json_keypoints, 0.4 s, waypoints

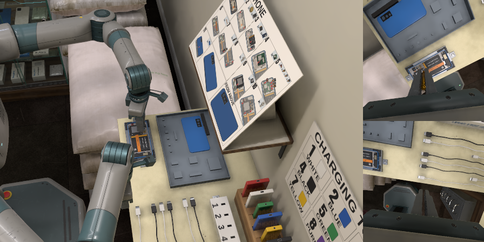R 472 -286 112, 0 0 -100, 0 -100 0, 8. L 569 32 61, 0 0 -100, -37 -93 0, 10. Base. Camera 474 -846 1219, 17 59 -79, 98 -21 5
{"right": {"points": [472.0, -285.9, 231.7, 472.1, -271.9, 111.7, 472.1, -299.5, 111.7]}, "left": {"points": [569.2, 31.2, 180.7, 563.7, 17.4, 60.7, 574.9, 45.6, 60.8]}, "base": [0.0, 0.0, 0.000]}

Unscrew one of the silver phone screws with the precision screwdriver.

{"right": {"points": [471.7, -286.3, 231.4, 472.2, -271.4, 111.5, 472.2, -300.2, 111.3]}, "left": {"points": [569.2, 32.2, 177.8, 575.9, 24.2, 57.8, 562.7, 39.2, 57.8]}, "base": [0.4, 0.4, 0.000]}
